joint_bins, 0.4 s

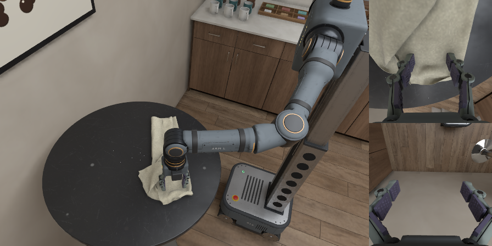R joints 3 144 112 142 -75 13, 402 -338 1417, 0 0 -100, 0 100 0, 106. L joints 6 68 64 68 -86 99, 395 650 1098, 0 0 -100, -84 -54 0, 60. Torso joints 942. Camera 223 1088 1908, 22 -65 -73, -93 -38 5

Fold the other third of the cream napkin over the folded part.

128 127 128 127 127 128 255 176 106 120 79 97 80 125 128
